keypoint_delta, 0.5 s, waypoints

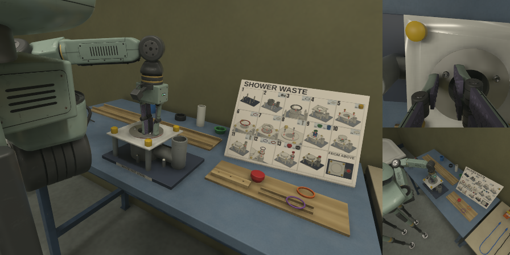R -108 282 669, 0 100 0, -89 0 46, 20. Base. Camera 1252, 3 37 93, 100 -7 0

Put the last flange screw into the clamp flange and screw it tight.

R492500499496500545507500456 B500500500
